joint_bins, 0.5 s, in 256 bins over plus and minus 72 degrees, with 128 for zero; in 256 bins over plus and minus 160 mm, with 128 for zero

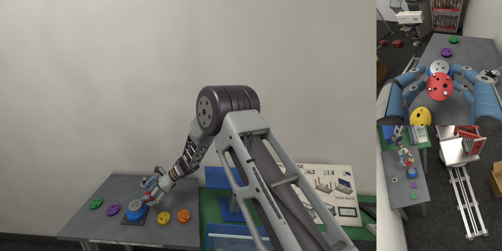R joints -23 46 104 -103 -55 128, 695 419 997, -20 79 -58, 97 24 0, 50, tips 18 -33 147, 18 33 147, -18 34 147, -18 -34 147. Torso joints 498. Camera 257 195 1511, 94 6 -34, 6 -100 0

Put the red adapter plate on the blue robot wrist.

118 132 122 134 133 133 100 128 128 128 128 128 128 128 127 128 128 129 128 128
